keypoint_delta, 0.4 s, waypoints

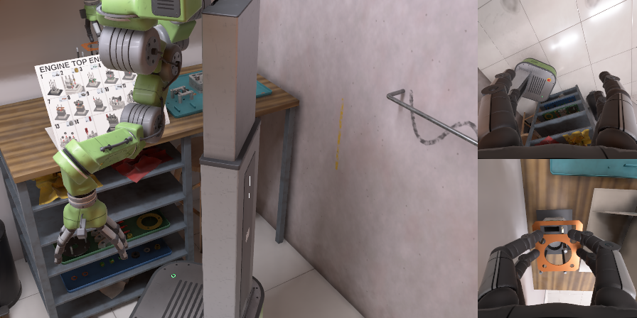R -523 735 1973, 7 100 5, 58 0 -82, 37, tips 18 -29 145, 18 24 145, -18 41 147, -18 -40 147. L -324 857 919, 0 100 0, -99 0 -13, 126, tips 18 74 147, 18 -74 147, -18 -74 147, -18 74 147. Base. Camera 1782, 1 54 84, 100 -2 0

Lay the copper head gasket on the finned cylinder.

R474501495501499496496499504t500500501i500500500m500485498r500515498 L500500500500500500500500500 B500500500
